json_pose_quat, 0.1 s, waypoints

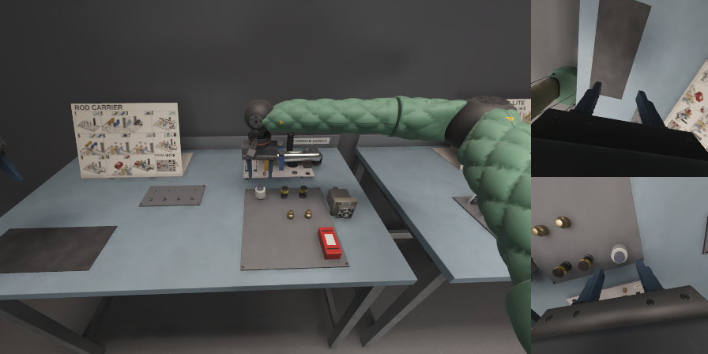R 712 20 109, 1 0 -100, 3 100 0, 56. L 527 638 215, 0 0 -100, 100 6 0, 62. Base. Head 0 38. Camera 147 5 541, 79 0 -62, 0 -100 0
{"right": {"position": [0.712, 0.020, 0.109], "rotation": [0.003, 0.013, 1.000, 0.002], "gripper": 0.056}, "left": {"position": [0.527, 0.638, 0.215], "rotation": [0.001, 0.686, 0.727, -0.002], "gripper": 0.062}, "base": [0.000, 0.000, 0.000], "head": [-0.003, 0.658]}

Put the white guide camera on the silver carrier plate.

{"right": {"position": [0.707, 0.020, 0.097], "rotation": [0.002, -0.024, 1.000, 0.001]}, "left": {"rotation": [0.001, 0.689, 0.724, 0.000]}, "head": [-0.006, 0.656]}
